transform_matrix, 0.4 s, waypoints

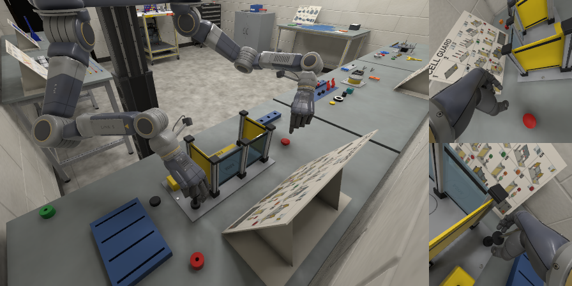R 549 -114 84, -1 -1 -100, 97 25 -1, 43, tips 15 17 125, 24 75 125, 6 76 126, -10 41 63, -22 40 57. L 576 334 134, 0 0 -100, -50 86 0, 17, tips 15 -25 124, 15 -69 125, 6 -44 74, -10 -40 66, -21 -39 60. Base. Camera 875 -306 568, -60 50 -63, 64 77 0
right matrix: -0.250 0.968 -0.005 0.549 0.968 0.250 -0.006 -0.114 -0.005 -0.006 -1.000 0.084; gripper: 0.043; thumb: 0.015 0.017 0.125; index: 0.024 0.075 0.125; middle: 0.006 0.076 0.126; ring: -0.010 0.041 0.063; little: -0.022 0.040 0.057
left matrix: -0.864 -0.504 -0.002 0.576 -0.504 0.864 -0.002 0.334 0.003 0.000 -1.000 0.134; gripper: 0.017; thumb: 0.015 -0.025 0.124; index: 0.015 -0.069 0.125; middle: 0.006 -0.044 0.074; ring: -0.010 -0.040 0.066; little: -0.021 -0.039 0.060
base: 0.000 0.000 0.000

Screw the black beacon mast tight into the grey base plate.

right matrix: -0.838 0.545 -0.006 0.549 0.545 0.838 -0.002 -0.115 0.004 -0.005 -1.000 0.084; gripper: 0.042; thumb: 0.015 0.018 0.125; ring: -0.010 0.041 0.066; little: -0.021 0.040 0.058
left matrix: -0.864 -0.504 -0.002 0.576 -0.504 0.864 -0.001 0.333 0.002 0.000 -1.000 0.134; gripper: 0.016; index: 0.016 -0.069 0.125
